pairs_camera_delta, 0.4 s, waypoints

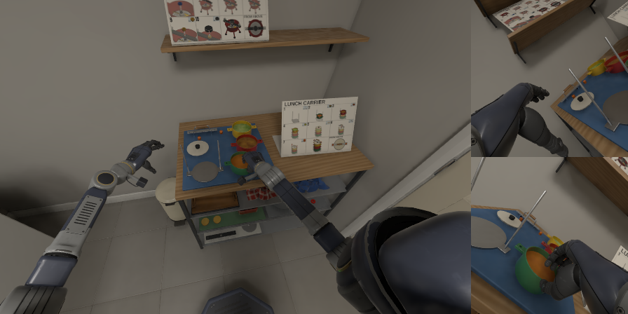R 53 40 817, -14 32 94, -30 -92 27, 26, tips 15 26 124, 21 67 125, 4 67 126, -12 68 122, -28 70 109. L -338 6 746, 16 14 98, -21 97 -10, 96, tips 15 12 123, 21 -106 124, 4 -106 125, -13 -107 122, -28 -104 102. Base. Camera 1562, 0 -69 -72

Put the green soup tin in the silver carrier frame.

R: position x=+0 y=+23 z=+24 rotation rx=+0.0 ry=-0.1 rz=+0.0 grip=+1 thumb thumb_x=+0 thumb_y=-1 thumb_z=+1 middle middle_x=+0 middle_y=-1 middle_z=-1 ring ring_x=+0 ring_y=+0 ring_z=+0 little little_x=+0 little_y=+0 little_z=+0 | L: position x=+0 y=+0 z=+0 thumb thumb_x=+0 thumb_y=+0 thumb_z=+0 index index_x=+0 index_y=+0 index_z=+0 middle middle_x=+0 middle_y=+0 middle_z=+0
